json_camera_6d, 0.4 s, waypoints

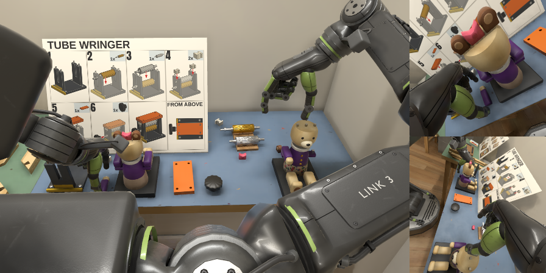R 171 -55 638, -6 88 48, -96 -18 21, 45, tips 15 6 125, 15 88 125, 6 44 74, -10 40 66, -21 39 59. L -239 93 697, -1 78 63, 4 63 -78, 42, tips 15 -8 125, 15 -86 126, 6 -43 74, -10 -40 66, -21 -39 59. Camera 546, 0 -78 -62
{"right": {"position": [0.171, -0.055, 0.638], "rotation": [-0.267, 0.451, -0.852, -0.962, -0.176, 0.208], "gripper": 0.045, "thumb": [0.015, 0.006, 0.125], "index": [0.015, 0.088, 0.125], "middle": [0.006, 0.044, 0.074], "ring": [-0.010, 0.040, 0.066], "little": [-0.021, 0.039, 0.059]}, "left": {"position": [-0.239, 0.093, 0.697], "rotation": [0.999, -0.015, 0.035, 0.036, 0.625, -0.780], "gripper": 0.042, "thumb": [0.015, -0.008, 0.125], "index": [0.015, -0.086, 0.126], "middle": [0.006, -0.043, 0.074], "ring": [-0.010, -0.040, 0.066], "little": [-0.021, -0.039, 0.059]}}

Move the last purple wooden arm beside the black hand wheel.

{"right": {"position": [0.171, -0.055, 0.637], "rotation": [-0.267, 0.451, -0.852, -0.962, -0.177, 0.208], "gripper": 0.045, "thumb": [0.015, 0.006, 0.124], "index": [0.015, 0.087, 0.125], "middle": [0.006, 0.044, 0.073], "ring": [-0.010, 0.041, 0.066], "little": [-0.022, 0.040, 0.059]}, "left": {"position": [-0.240, 0.095, 0.698], "rotation": [0.999, -0.019, 0.030, 0.036, 0.623, -0.782], "gripper": 0.043, "thumb": [0.015, -0.007, 0.125], "index": [0.015, -0.087, 0.126], "middle": [0.006, -0.043, 0.074], "ring": [-0.010, -0.040, 0.066], "little": [-0.021, -0.039, 0.059]}}
